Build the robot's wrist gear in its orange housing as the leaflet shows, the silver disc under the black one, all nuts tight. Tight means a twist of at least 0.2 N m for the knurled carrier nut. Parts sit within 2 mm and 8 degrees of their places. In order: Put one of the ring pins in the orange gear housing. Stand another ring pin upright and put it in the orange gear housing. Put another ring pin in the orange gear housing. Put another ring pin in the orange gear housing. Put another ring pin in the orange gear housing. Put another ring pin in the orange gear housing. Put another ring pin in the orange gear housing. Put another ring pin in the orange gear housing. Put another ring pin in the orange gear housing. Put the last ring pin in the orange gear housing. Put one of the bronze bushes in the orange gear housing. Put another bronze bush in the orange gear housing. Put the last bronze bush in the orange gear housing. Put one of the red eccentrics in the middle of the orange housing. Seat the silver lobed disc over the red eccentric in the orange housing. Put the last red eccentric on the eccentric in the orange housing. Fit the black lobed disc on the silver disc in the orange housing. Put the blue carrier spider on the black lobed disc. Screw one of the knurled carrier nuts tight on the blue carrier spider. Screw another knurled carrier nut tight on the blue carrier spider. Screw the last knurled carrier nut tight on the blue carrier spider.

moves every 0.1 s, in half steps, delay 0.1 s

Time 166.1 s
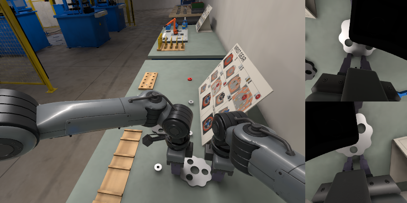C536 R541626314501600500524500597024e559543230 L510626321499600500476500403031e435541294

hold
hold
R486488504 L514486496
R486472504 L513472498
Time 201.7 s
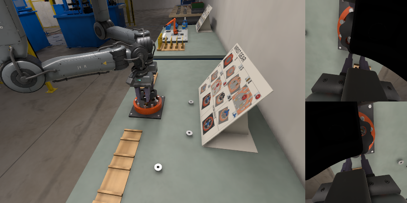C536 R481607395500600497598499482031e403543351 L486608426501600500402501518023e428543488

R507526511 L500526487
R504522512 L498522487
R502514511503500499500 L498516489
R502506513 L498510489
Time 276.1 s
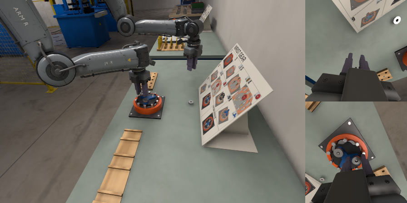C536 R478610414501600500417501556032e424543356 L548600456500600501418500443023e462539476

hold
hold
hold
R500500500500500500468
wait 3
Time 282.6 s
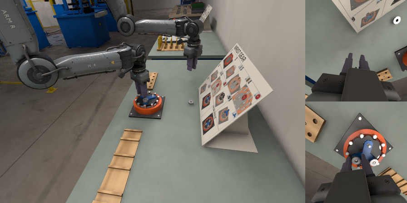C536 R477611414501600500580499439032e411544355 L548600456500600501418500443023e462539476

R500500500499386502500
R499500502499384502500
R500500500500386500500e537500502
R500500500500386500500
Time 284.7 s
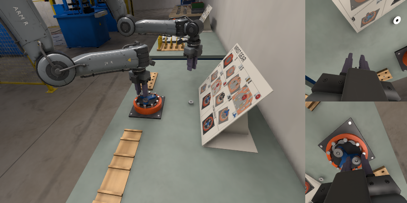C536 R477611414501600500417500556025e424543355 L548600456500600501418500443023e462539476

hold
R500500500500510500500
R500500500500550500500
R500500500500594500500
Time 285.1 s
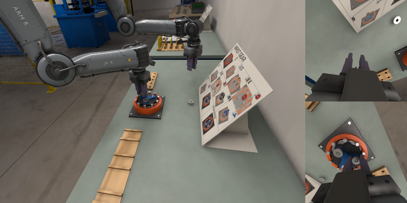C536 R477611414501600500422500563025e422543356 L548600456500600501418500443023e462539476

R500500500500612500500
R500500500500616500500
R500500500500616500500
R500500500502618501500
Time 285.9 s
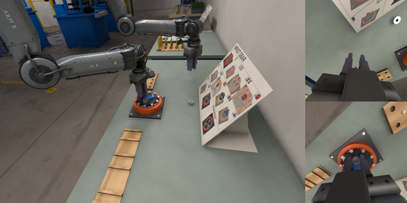C536 R477611414500600500575500566025e410544355 L548600456500600501418500443023e462539476

R500500500502616501500
R500500500502616501500
R500500500501616498500
R500500500501614498500
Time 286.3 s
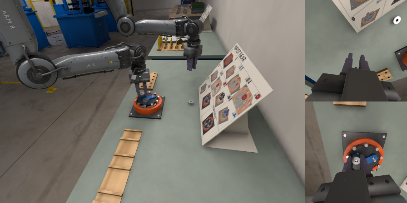C536 R477611414501600500596499471025e408544356 L548600456500600501418500443023e462539476

R500500500503614499500
R500500500502614501500
R500500500502616501500
R502500501502616501500e507500528
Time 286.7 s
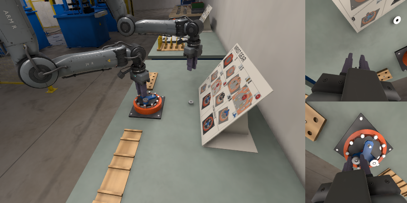C536 R477611414501600500548499412025e408544358 L548600457500600501418500443023e462539476

R502500501502614501500
R502500501502614501500
R502500501502616501500
R502500501503616499500
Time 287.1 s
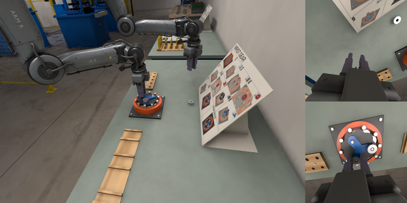C536 R477611414500600500462500408025e410544365 L548600457500600501418500443023e462539476

R502500501503614499500
R500500500502616501500e497494539
R500500500502616501500e496496518
R500500500501614498500e497500503
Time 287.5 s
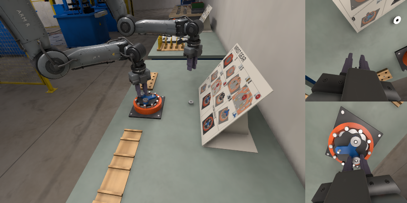C536 R477611414500600500404500472025e410543372 L548600457500600501418500443023e462539476

R500500500501616498500e497500503
R500500500500616500500e497500503
R500500500500616500500e498500499
R500500500500608500510e499502496
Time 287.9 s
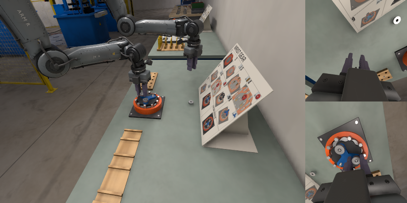C536 R477611414500600500418501557025e410543372 L548600456500600500418500443023e462539476

R500500500500566500507
R500500500500522500500
hold
R500500500500492500500
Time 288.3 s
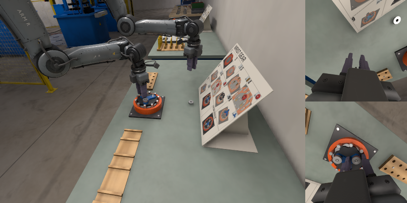C536 R477611414500600500448500585035e410543373 L548600457500600501418500443023e462539476

R500500500500450500500e497504472
R500500500500406500500
R501500498500386500500
R502498501500384500500
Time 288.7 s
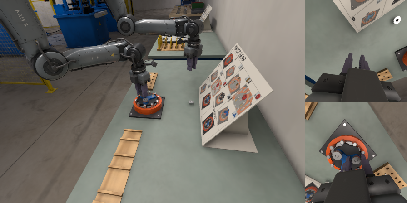C536 R477611414500600499414501551032e410544365 L548600456500600500418500443023e462539476

R500500500500384500500
R501500498500384500500
R500500500500386500500
R500500500502386501500
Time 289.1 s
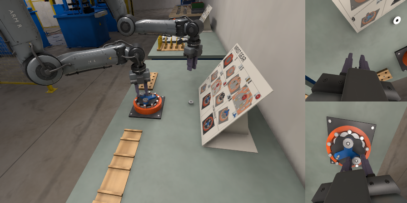C536 R477611414501600499407500464032e409544359 L548600456500600500418500443023e462539476

R500500500502386501500
R500500500500386500500
R500500500500386500500
R500500500500384500500
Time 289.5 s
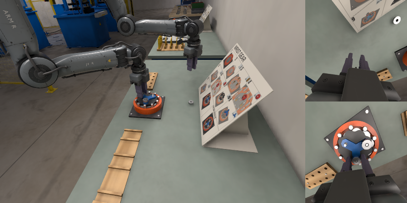C536 R477611414501600500480500402032e408544356 L548600456500600500418500443023e462539476

R498500499500384500500
R500500500498386499500
R500500500498386499500
R500500500499384502500
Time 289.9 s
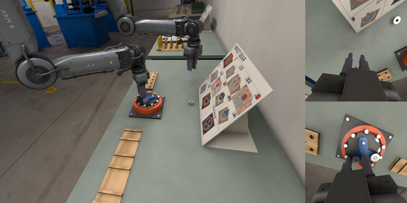C536 R477611414501600500555499416032e410544355 L548600456500600501418500443023e462539476

R500500500499384502500
R501500503499386502500
R502500501500386500500
R500500500500386500500
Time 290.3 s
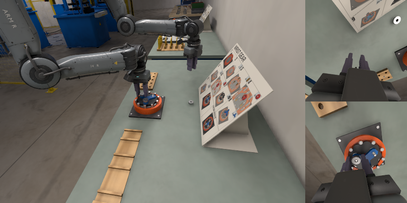C536 R477611414501600500600499491032e414544356 L548600456500600501418500443023e462539476

R498500499497386501500
R502500501498386499500e546498501
R502500501500384500500
R501500498499384502500e532496498
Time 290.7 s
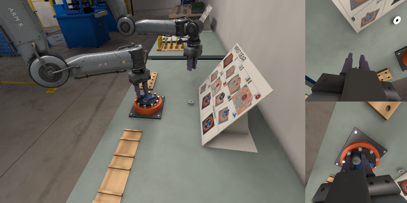C536 R478611414502600500570499572032e423543355 L548600457500600501418500443023e462539476

R497500501499386502500e509496503
R497502501497386501500e497500503
R500500500498384499500e495502502
R500500500500384500500e500500500
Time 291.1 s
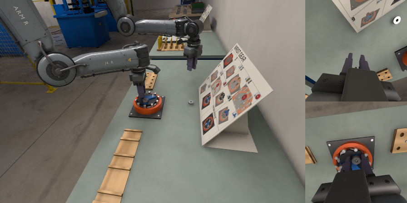C536 R477611414501600500488501599032e424543355 L548600456500600501418500443023e462539476

R500500500500384500500e503498499
R500500500500394500500e500500500
R500500500500434500500
hold
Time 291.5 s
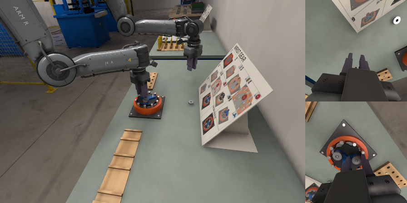C536 R477611414501600500420500560032e425543355 L548600456500600501418500443023e462539476

hold
hold
R500500500500500500468
hold
hold
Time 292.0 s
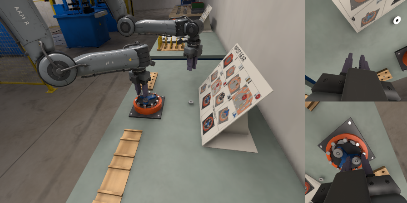C536 R477611414501600500417500556032e425543355 L548600456500600501418500443023e462539476

hold
hold
hold
R500500500500508500500
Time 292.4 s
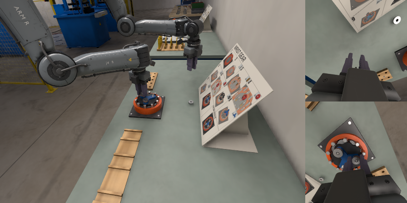C536 R477611414501600500418501557024e425543355 L548600456500600501418500443023e462539476

R500500500500548500500
R500500500500588500500e455506508
R500500500500606500500
R500500500502610501500
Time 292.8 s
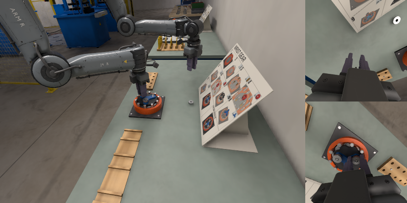C536 R477611414501600500470501595024e418544356 L548600456500600500418500443023e462539476

R500500500502610501500
R500500500502610501500
R500500500502610501500
R500500500502610501500
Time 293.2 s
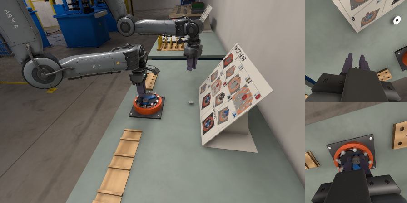C536 R477611414501600500542500591024e412544356 L548600456500600500418500443023e462539476

R500500500503610499500
R500500500501610498500
R500500500501610498500
R500500500503608499500
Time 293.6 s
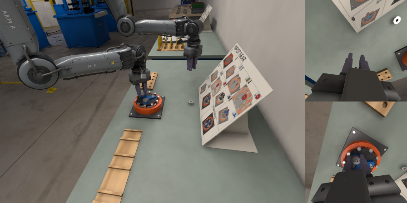C536 R477611414501600500598500517024e409544356 L548600456500600500418500443023e462539476

R500500500503608499500
R500500500500608500500
R500500500500608500500
R500500500502608501500
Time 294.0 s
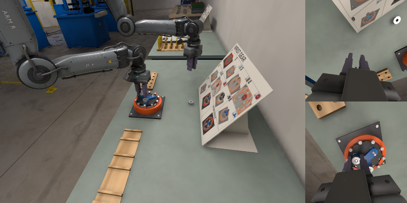C536 R477611414501600500585499447024e408544357 L548600456500600501418500443023e462539476

R502500501502610501500
R502500501500610500500
R502500501500608500500e504500525
R502500501503608499500
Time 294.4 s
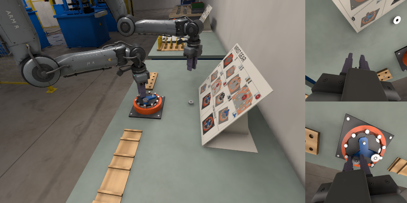C536 R477611414500600499516499401024e409544360 L548600456500600501418500443023e462539476

R502500501503608499500
R502500501503608499500
R502500501502610501500
R502500501503610499500
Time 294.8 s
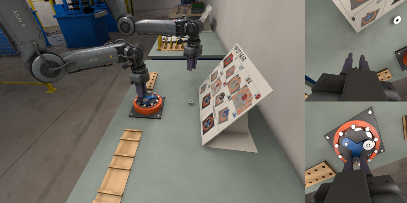C536 R477611414500600500429500429024e410544367 L548600457500600501418500443023e462539476

R502500501503608499500e497494546
R500500500503608499500e495496526
R500500500503610499500e496498507
R500500500503604499500e496498505
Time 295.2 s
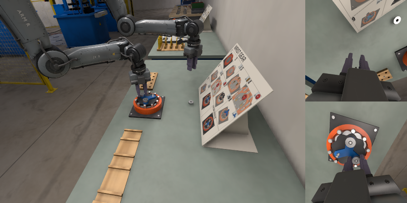C536 R477611414501600500400501504026e410543372 L548600456500600500418500443023e462539476

R500500500500566500500
hold
R500500500500504500500
hold
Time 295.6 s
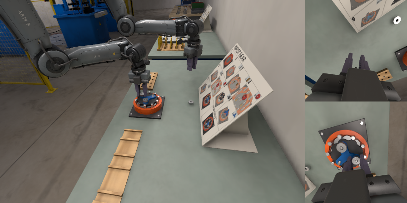C536 R477611414501600500403501523025e410543373 L548600456500600501418500443023e462539476

R500500500500504500500
R500500500500522500500e499498497
R500500500500540500500e497498497
R500500500500530500500
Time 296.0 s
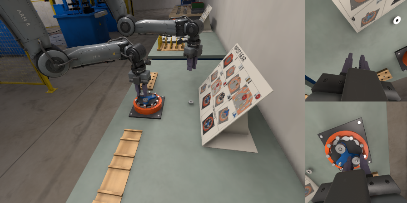C536 R477611414500600500407500538025e410543373 L548600456500600500418500443023e462539476

hold
hold
R502500501500526500500e498502499
R502500501500546500500e498502499
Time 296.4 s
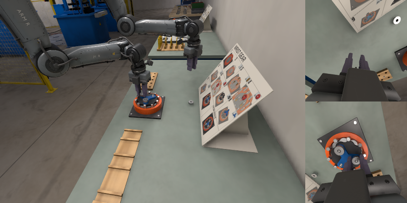C536 R477611414500600500412500548025e410543373 L548600456500600501418500443023e462539476

R500500500500534500500
hold
hold
R500500500501500498510
